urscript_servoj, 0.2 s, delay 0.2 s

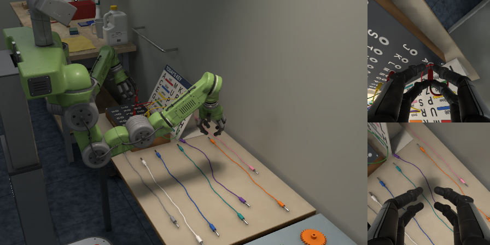R joints 7 12 80 33 78 -149 103, 606 -195 206, 22 25 -94, 75 -66 0, 21, tips 18 -18 147, 18 19 146, -18 18 147, -18 -19 146. L joints 46 7 58 53 95 -152 -103, 501 454 105, 34 -33 -88, 71 70 1, 12, tips 18 15 147, 18 -14 149, -18 -4 147, -18 13 147. Torso joints 632. Base. Camera -167 -1425 1051, 40 77 -49, 89 -46 1
servoj([0.1297, 0.2126, 1.4029, 0.5713, 1.3626, -2.5929, 1.8015]) # right
rq_move(213) # right
set_thumb([0.018, -0.018, 0.147]) # right
set_index([0.018, 0.019, 0.146]) # right
set_middle([-0.018, 0.018, 0.147]) # right
set_ring([-0.018, -0.019, 0.146]) # right
servoj([0.7963, 0.1272, 1.0141, 0.9223, 1.6626, -2.6512, -1.8025]) # left
rq_move(230) # left
set_thumb([0.018, 0.015, 0.147]) # left
set_index([0.018, -0.014, 0.149]) # left
set_middle([-0.018, -0.004, 0.147]) # left
set_ring([-0.018, 0.013, 0.147]) # left
set_torso([0.632])
set_base([0.000, 0.000, 0.0000])

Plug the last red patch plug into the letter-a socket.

set_middle([-0.018, 0.019, 0.147]) # right
set_ring([-0.018, -0.020, 0.146]) # right
servoj([0.7959, 0.1305, 0.9765, 0.9444, 1.6381, -2.6256, -1.8306]) # left
rq_move(231) # left
set_thumb([0.018, 0.014, 0.147]) # left
set_middle([-0.018, 0.010, 0.140]) # left
set_ring([-0.018, -0.002, 0.141]) # left
set_base([0.000, 0.000, 0.0002])
